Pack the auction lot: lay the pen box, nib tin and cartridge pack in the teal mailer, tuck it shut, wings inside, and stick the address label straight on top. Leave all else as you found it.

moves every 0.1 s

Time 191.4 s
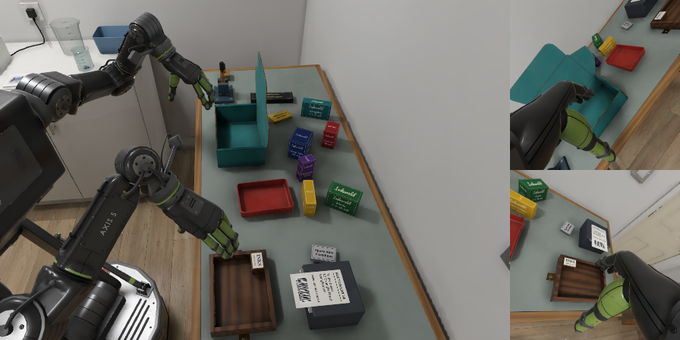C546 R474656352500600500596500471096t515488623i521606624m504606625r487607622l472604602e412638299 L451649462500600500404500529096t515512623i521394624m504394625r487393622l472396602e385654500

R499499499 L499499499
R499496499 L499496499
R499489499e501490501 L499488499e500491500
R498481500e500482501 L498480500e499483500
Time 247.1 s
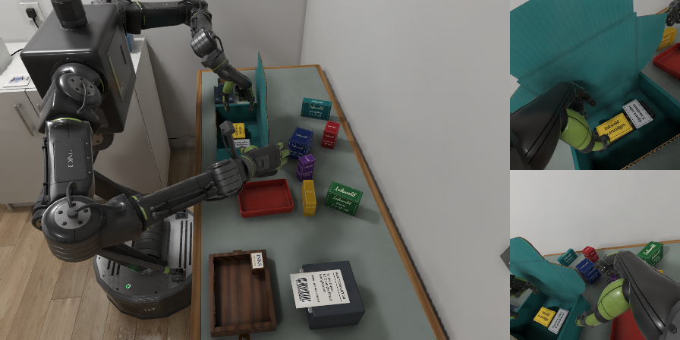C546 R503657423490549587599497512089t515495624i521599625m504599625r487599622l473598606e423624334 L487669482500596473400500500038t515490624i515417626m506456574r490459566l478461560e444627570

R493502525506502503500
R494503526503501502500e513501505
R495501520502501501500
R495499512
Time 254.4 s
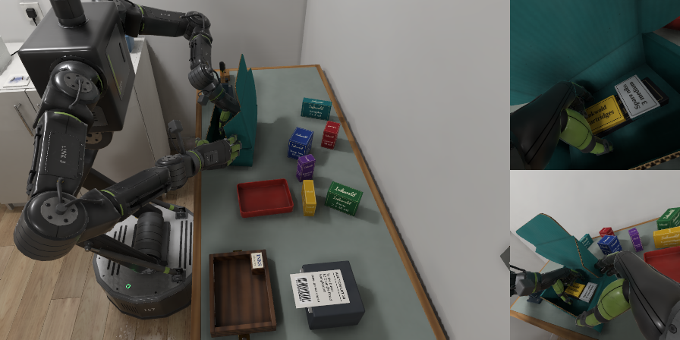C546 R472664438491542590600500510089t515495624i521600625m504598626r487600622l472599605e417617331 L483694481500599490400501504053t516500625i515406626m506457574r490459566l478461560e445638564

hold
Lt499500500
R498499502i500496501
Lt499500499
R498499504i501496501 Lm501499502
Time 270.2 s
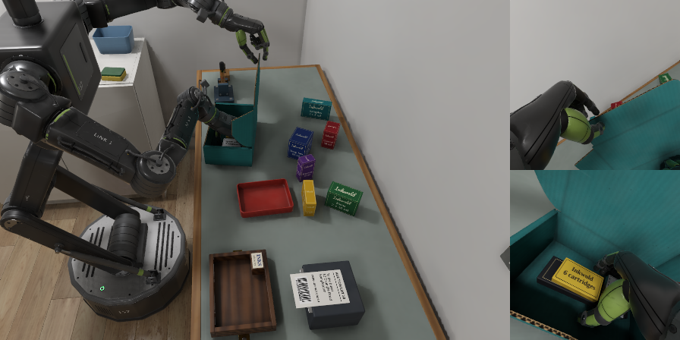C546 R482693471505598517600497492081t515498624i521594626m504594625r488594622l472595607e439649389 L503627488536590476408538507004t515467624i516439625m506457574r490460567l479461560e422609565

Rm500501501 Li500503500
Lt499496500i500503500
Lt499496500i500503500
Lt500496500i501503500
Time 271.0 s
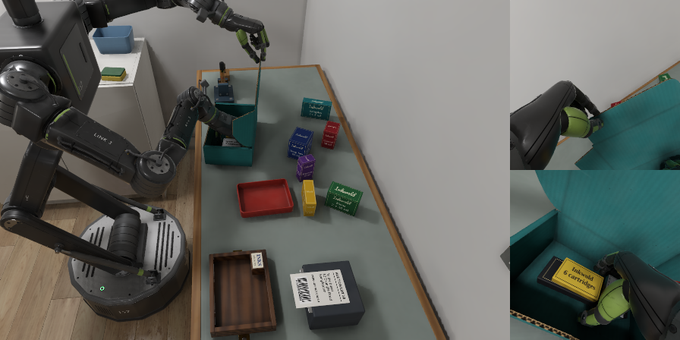C546 R481693471505598517600497492080t515499624i521594626m504594625r488594622l472595607e439649389 L502627488536590476408538507000t515461625i516444626m506457574r490460567l479461560e422609565

R499504499t501504501 Lt503480492i504519491m500500497r500500497l500500497
Lt503471487i505525486l501500497
Lt503473487m500500497r500500497
Rm501500500 Lm500500497r500500497l501499497
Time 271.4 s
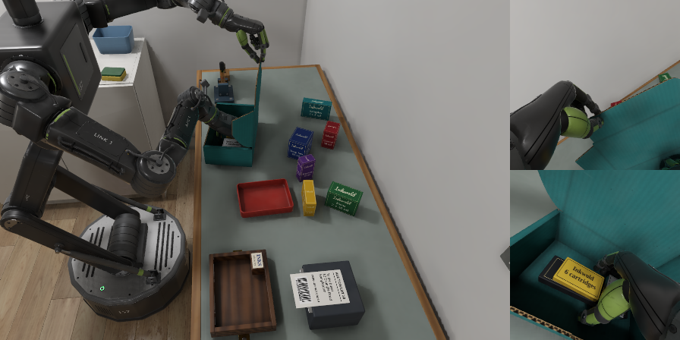C546 R482693471504598517600497492080t515500625i521594626m503595625r488594622l472595607e439649389 L503628488535590476408538507000t516458624i518446625m506457571r490460563l479461557e422609565

Rt500502500 Lt502475488m500500497
Rt500505500i500498500m500498500 Li504525487m500500497r500500497
Rt500510500i500495500m500497500 Lm500500497r500500497l500500498
Rt500512500i500495500m500496500
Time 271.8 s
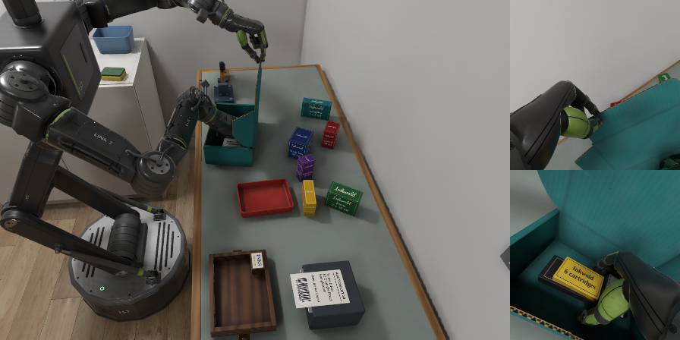C546 R482693471504598517600497492077t515501624i521591626m504595625r488594622l472595607e439649389 L503628488535591476408538507000t515458624i517446625m506456567r490460559l479460554e422609565

Rt500509501 L498498501m500500497r500499497l500500498
Rt500505500i500500501m500498500 L495498501500500499500
Rt500502500i500502500 L492498501500500498500m500500497l500499498
Rt500500501 L489498501500500497500
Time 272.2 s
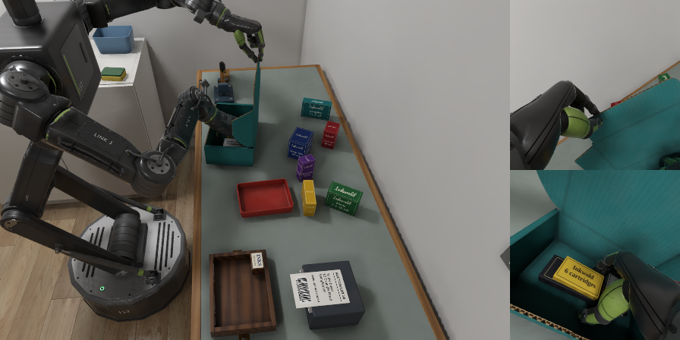C546 R482693471504598518600497492074t515503624i521591626m504593625r488594622l472595607e439649389 L500628488537590477408540507000t515458624i517446625m506456564r491459557l479459552e421609566

Ri500502499m500501500 L487499501500500497500m500499498r499499499
Rt500499501 L486500501499501497500
Rt500499500 L485501501500501497500
Rt499496499i500502500 L485502501500500497500
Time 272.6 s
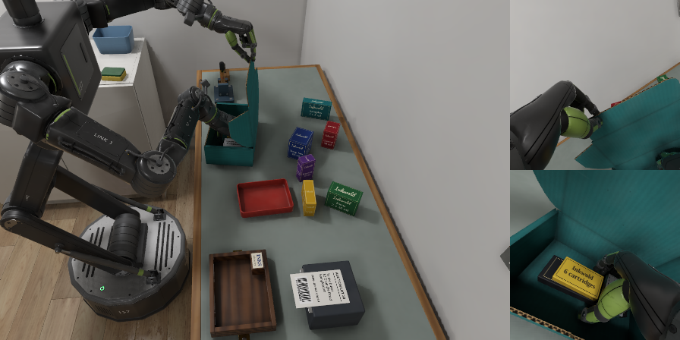C546 R482693471504598518600498492076t516502625i521592625m504593625r488594622l472595607e439648389 L495628489541588476410544507000t515458624i517446625m506455563r490458557l479459551e418611569

L486504501500500496500
Rt499495499 L487506500500500496500
L489507500500500497500
L491507500500500498500
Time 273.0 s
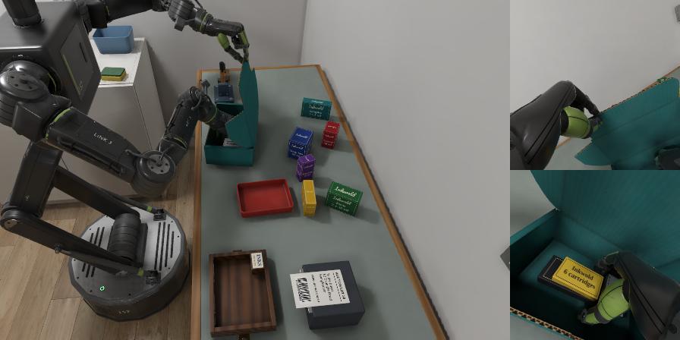C546 R482693471504598518600497492077t516502625i521594625m504593625r488594622l472595607e439648389 L490629489547585475413550507000t515458623i517446625m506455563r490458557l479459551e415614572

Rt498495499 L494507500500500499500
Rt498494499 L497507500
L499507500
Rt498494499
Rm500501501
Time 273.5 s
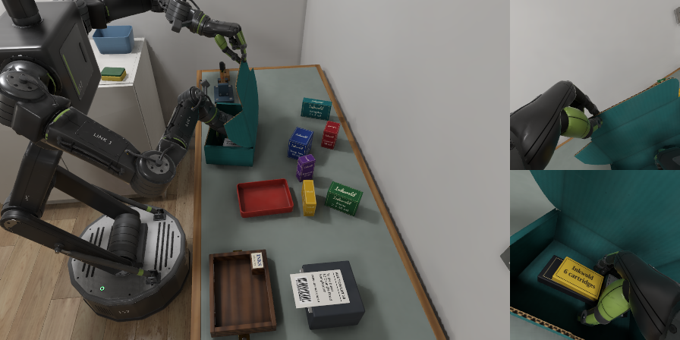C546 R482693471504598518600497492079t515500624i521594625m504594625r488594622l472595607e439649389 L489629489548584475414551507000t515457623i517446625m506455563r490458557l479459551e414615573

hold
L500507500501500501500
L500507500500500499500
Rt499499500 L500507500500500498500
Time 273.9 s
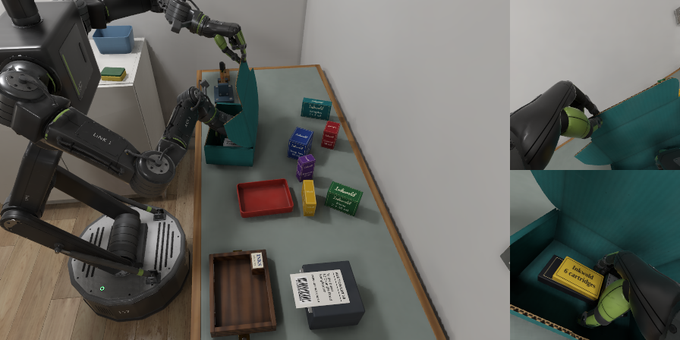C546 R482693471505598517600496492082t515497624i521594625m504594625r488594622l472595607e439649389 L489629489549583475415552506000t515457623i517446625m506455563r490458557l479459551e414616573

L500508500500500496500t504477489r500499499l500499500
Rt499500500 L500509500500500493500
Rt499501500 L499509500500501492500e495511502
L499509499500501491500
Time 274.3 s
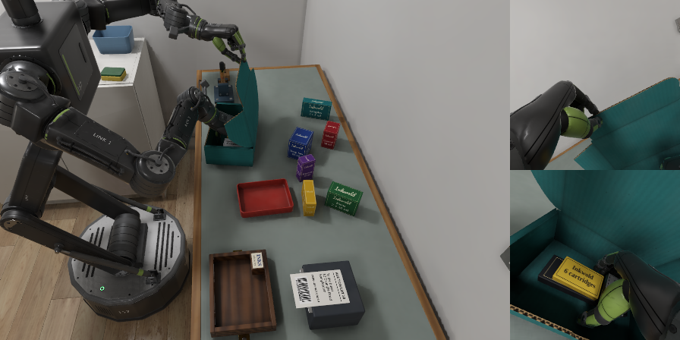C546 R482693471505598517600496492082t515497624i521594625m504594625r488594622l472595607e439649389 L489630489558577474421561507000t516457623i517445625m506455563r490457556l478458551e412619574

Rt500502500 L500510500500500491500
L500511500499500491500
Rt500502500 L499512500499500490500
L498513500500500490500t503480491i505527486
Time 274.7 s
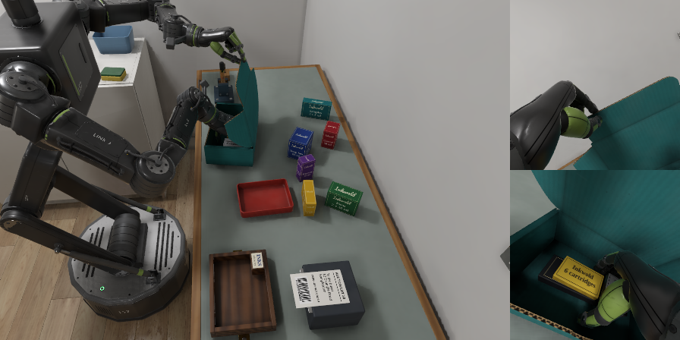C546 R481693471505598517600496492082t515497624i521594625m504595625r488594622l472595607e439649389 L488630489570566473432573506000t516455622i517444625m506455563r490457556l478458551e409626575

Rt500503500 L498513500500500491500
Rt500503501 L499514500499500491500
Rt500503501m499499500 L500514500499500492500t502483492e493516499
Rt500503501 L501513501500500494500
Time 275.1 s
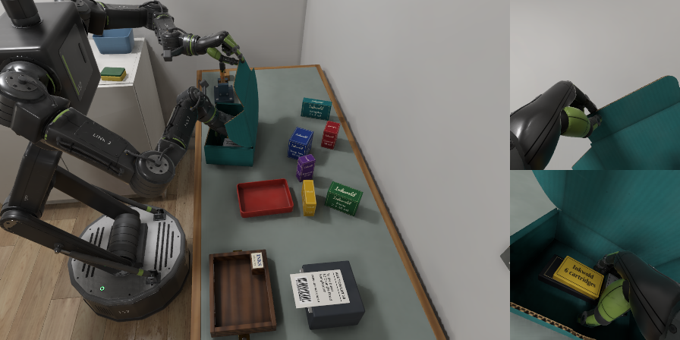C546 R481693471505598517600496492082t515498624i521594625m504595625r488594622l472595607e439649389 L487632489579554471445583505000t516453622i516442626m506455563r490457556l478458551e406633575

Rt500503501 L501512500500499497500
L502511500500499499500
Rt500504500m500498500 Lt502485493i506530485
hold
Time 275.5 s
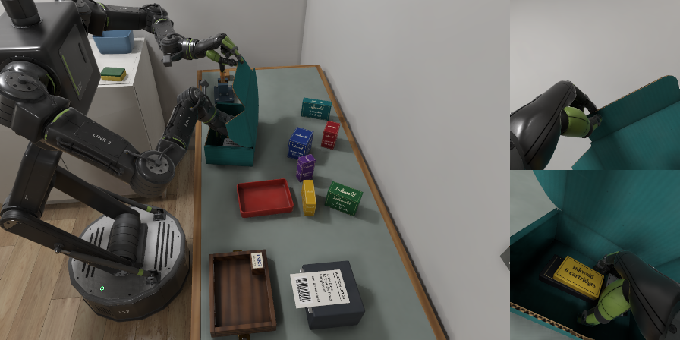C546 R481693471505598517600497492081t514498625i521594625m504595625r488594622l472595607e439649389 L486632489582550472449586504000t516453622i516442626m506455563r490457556l478458551e405636575

Rt501504500
hold
Rt501505501m500497501 Lt501486494
L502510500
L502512500
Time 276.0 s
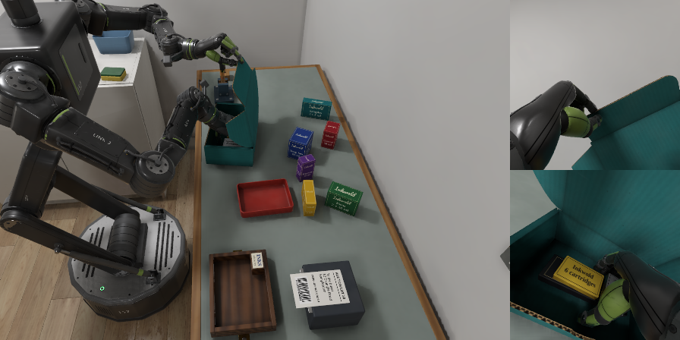C546 R481693471505598517600497492081t515499624i521594625m504595625r488594622l472595607e439649389 L486632489582550472449586504000t516453622i516442626m506455563r490457556l478458551e405636575

Rt501505501m500497500 L501515500
L501517500
L501518500501500503500i506531484
Rt501505500 L502517500501500504500
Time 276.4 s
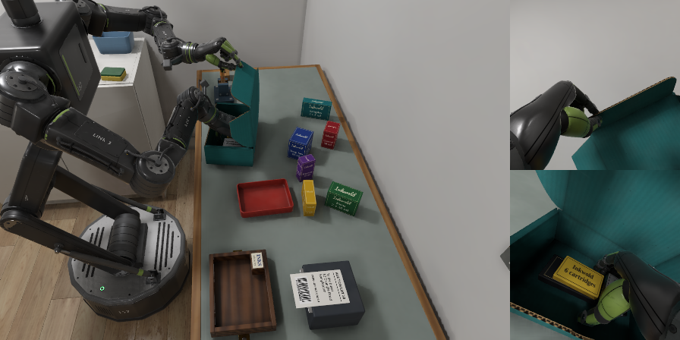C546 R481693471505598517600497492081t515499624i521594625m504594625r488594622l472595607e439649389 L486636489581551472448586504000t515456623i516444625m506455563r490457556l478458551e404638575

L502515500501500505500t502481492
L501512500501500506500t501479490
Rt500506501 L501509500t502477489
L501507500500500503500
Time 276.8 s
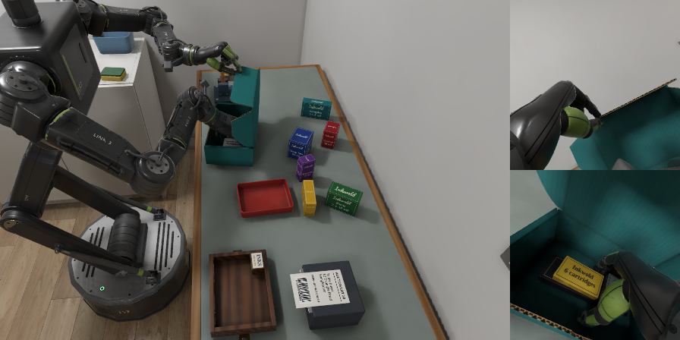C546 R481693471505598517600497492080t515499624i521594625m504594625r488594622l472595607e439649389 L486640489579555472444583505000t515459624i517447624m506455563r490457556l478458551e404638575

L501507500
hold
hold
hold
L501506500501499503500
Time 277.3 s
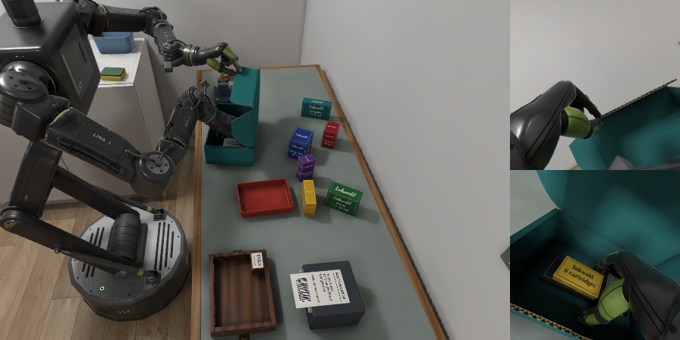C546 R481693471504598517600497492079t515500625i521594625m504594625r488594622l472595607e439649389 L486640489579555471444583505000t515459624i517447624m506455563r490457556l478458551e403638575

L501508500501499504500
L501511500501500505500
L501514500501500505500
L501515500501500506500
